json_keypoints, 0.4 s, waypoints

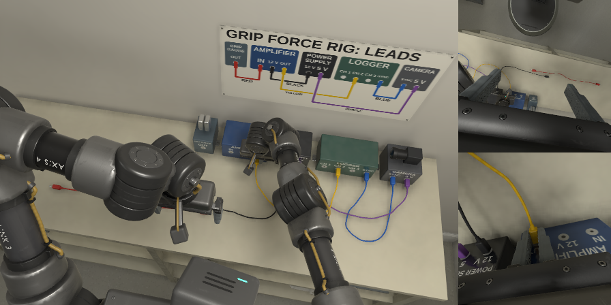R 674 -22 50, 16 0 -99, 0 100 0, 13. L 302 89 497, 0 0 -100, 0 100 0, 110. Base. Camera 57 -42 1235, 47 9 -88, 18 -98 -1
{"right": {"points": [655.0, -21.4, 168.6, 674.2, -38.0, 50.2, 674.1, -5.1, 50.1]}, "left": {"points": [301.6, 89.6, 617.4, 301.7, 154.4, 497.3, 301.9, 24.4, 497.5]}, "base": [0.0, 0.0, 0.000]}

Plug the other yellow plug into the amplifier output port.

{"right": {"points": [665.7, -21.9, 167.2, 686.4, -35.7, 49.0, 686.3, -7.6, 49.0]}, "left": {"points": [304.0, 89.5, 616.7, 303.9, 154.3, 496.6, 304.0, 24.3, 496.8]}}
